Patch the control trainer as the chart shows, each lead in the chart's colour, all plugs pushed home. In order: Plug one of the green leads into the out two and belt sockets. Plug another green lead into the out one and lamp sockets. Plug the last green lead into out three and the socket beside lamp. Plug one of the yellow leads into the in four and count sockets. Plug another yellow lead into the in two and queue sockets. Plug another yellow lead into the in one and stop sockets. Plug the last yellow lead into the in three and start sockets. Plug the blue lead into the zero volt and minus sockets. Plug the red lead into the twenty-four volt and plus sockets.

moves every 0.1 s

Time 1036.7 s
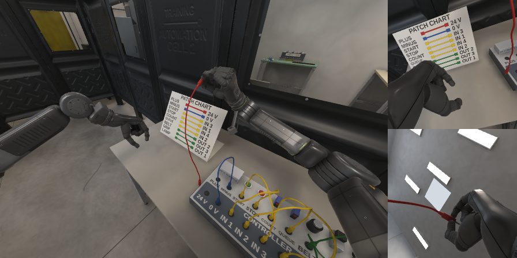C537 R505529354409471531503423437000t518535606i519556608m507545563r490543556l478542551e596576300 L448586343528594482446500416017t515476624i515431625m506457574r491460566l479461560e376564273 E500534

L502499500
R501499499 L502499500
L502499500
hold
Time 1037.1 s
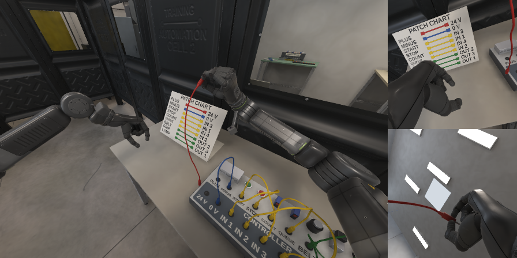C537 R505529354409471531503423437000t518535606i519556608m507545563r490543556l478542551e596576300 L449586343529594481446500416017t515476624i515431625m506457574r491460566l479461560e376565273 E500534

hold
hold
R503503498 L513515506500502499500
R504507498 L525532513499503499500
R502509501 L534545518499504500500
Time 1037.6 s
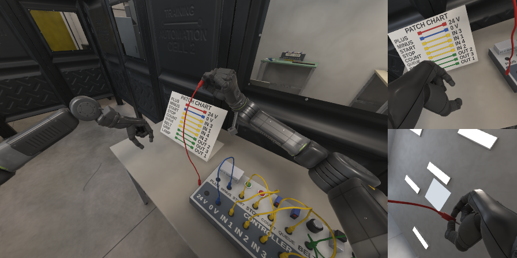C537 R505530354409471531503423437000t518535606i519556608m507545563r490543556l478542551e596576299 L453592346529594480444500417017t515476624i515431625m506457574r491460566l479461560e379567277 E500534

R497508506 L535545520500503500500e523517524
R488506510 L536545520501504500500
R482504514 L534544520501503500500
R478502518e473494515 L534544519501503500500
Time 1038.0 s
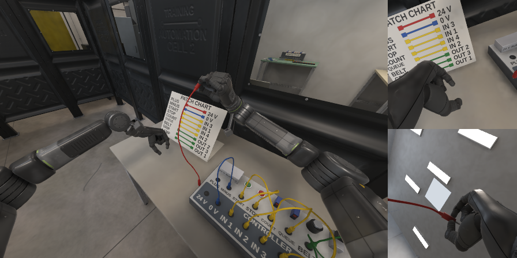C537 R501533358409471531503423437000t518535606i519556608m507545563r490543556l478542551e591577302 L466610354528594478440500420017t515476624i515431625m506457574r491460566l479461560e388575286 E500534

R477501520499501500500e471493515 L532542518501503500500
R478500518e471494514 L528536515501503500500
R482499515e474495511 L521527512501502501500
R489499508 L512514506
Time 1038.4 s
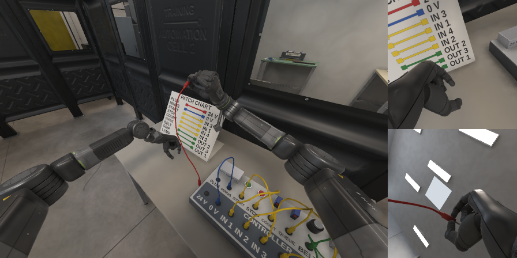C537 R493534365410471531503422437000t518535606i519556608m507545563r490543556l478542551e580574306 L477624360527594477436499423017t515476624i515431625m506457574r491460566l479461560e399581292 E500534

R496498502 L505504502501500500500
hold
hold
hold
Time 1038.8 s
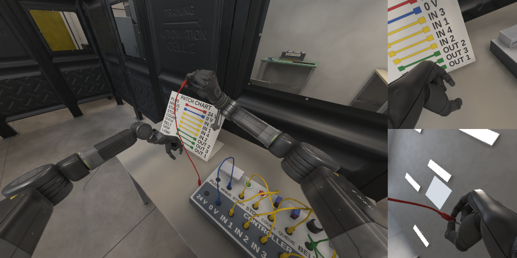C537 R492533366410471532503422437000t518535606i519556608m507545563r490543556l478542551e579574307 L478626361527594478436500423017t515476624i515431625m506457574r491460566l479461560e400582293 E500534

hold
hold
hold
hold
L509500488498500500500t500495500i500504500
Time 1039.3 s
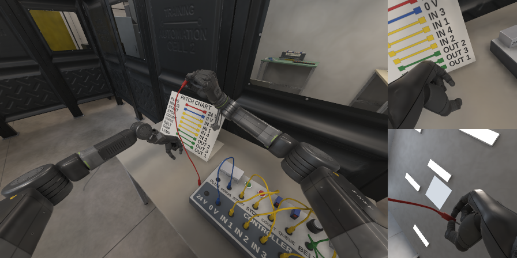C537 R492533366410471532503422437000t518535606i519556608m507545563r490543556l478542551e579574307 L478626361527594478436500423017t515476624i515431625m506457574r491460566l479461560e400582293 E500534

L519503477497500499500
L528505468495501499500
L532505465495500498500t500497500
L533504465495500498500t500489497i501510497m500500498r500500498l500500498
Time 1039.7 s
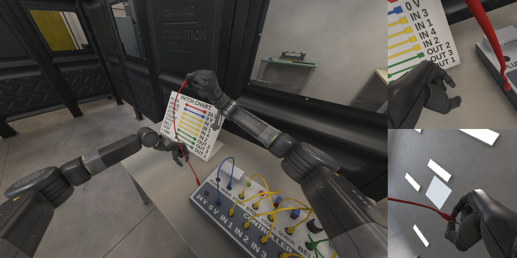C537 R492533366410471532503422437000t518535606i519556608m507545563r490543556l478542551e579574307 L489628349528592472436497423010t516470624i516435625m506457574r491460566l479461560e400584292 E500534

L533505464495500498500t500498500i500502500m499500500r499500500l500501500e506504502
L532507465495501499500t500491498i501509498m500500498r500500499l500500499
L531509467496501499500t500505502i499496502m500500501r500500501l500500501
R500499499 L527510472497500499500i499497501r500500501
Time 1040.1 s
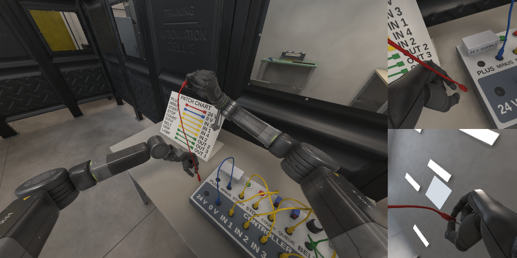C537 R492534366410471532503422437000t518535606i519556608m507545563r490543556l478542551e579574307 L501631336530589467436493424002t515465624i516440625m506457573r490460565l478461559e403586293 E500534

L521508479
L512504488t500503500
Rt501513494i504484487
hold
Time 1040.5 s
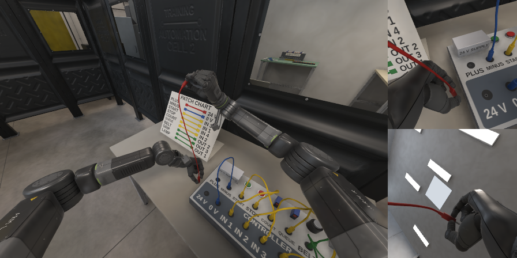C537 R492534366410471532503422437000t518535606i519556608m507545563r490543556l478542551e578574307 L505633332530589466436493424008t515470624i515436625m506456574r490460566l478461559e405589293 E500534

L500499499
hold
hold
hold
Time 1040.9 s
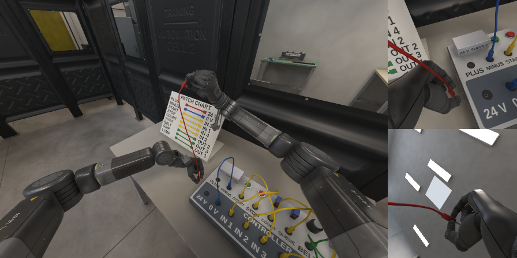C537 R492534366410471532503422437000t518535606i519556608m507545563r490543556l478542551e579574307 L505633332530589466436493424009t515470624i515436625m506456574r490460566l478461559e405589293 E500534

hold
hold
hold
hold
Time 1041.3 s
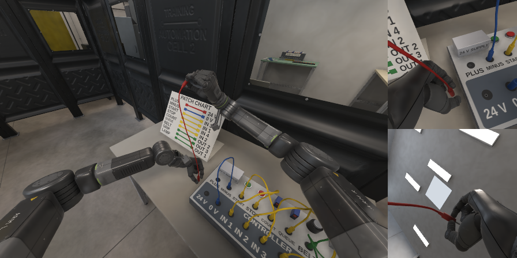C537 R492534366410471532503422437000t518535606i519556608m507545563r490543556l478542551e579574307 L505633332530589466436493424009t515470624i515436625m506456574r490460566l478461559e405589293 E500534

hold
hold
hold
hold
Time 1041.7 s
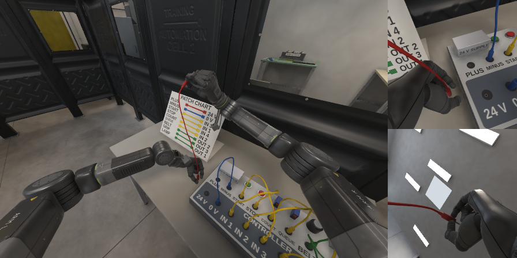C537 R492534366410471532503422437000t518535606i519556608m507545563r490543556l478542551e579574307 L505633332530589466436493424009t515470624i515436625m506456574r490460566l478461559e405589293 E500534

hold
hold
hold
hold
